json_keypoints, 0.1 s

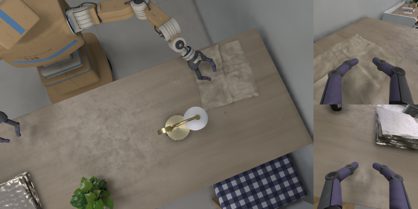R 504 -214 870, 67 2 -74, 17 -98 12, 34, tips 0 -26 146, 0 25 147. L 557 751 845, 67 53 -52, 62 -78 1, 34, tips 0 25 146, 0 -26 147. Camera 772 382 1937, -16 6 -99, 37 93 0
{"right": {"points": [424.3, -216.5, 959.1, 499.9, -187.1, 866.7, 508.9, -240.2, 873.0], "thumb": [0.0, -26.1, 146.1], "index": [0.0, 24.7, 146.6]}, "left": {"points": [476.0, 687.3, 907.0, 573.6, 729.5, 845.3, 540.2, 771.6, 844.7], "thumb": [0.0, 24.8, 146.4], "index": [0.0, -25.6, 146.8]}}

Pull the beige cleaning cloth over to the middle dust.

{"right": {"points": [424.3, -216.4, 959.1, 500.0, -186.9, 866.7, 509.0, -240.0, 873.0], "index": [0.0, 24.8, 146.5]}, "left": {"points": [498.4, 679.4, 891.8, 599.5, 716.9, 836.6, 583.1, 745.8, 836.4], "thumb": [0.0, 17.4, 143.8], "index": [0.0, -14.6, 143.7]}}
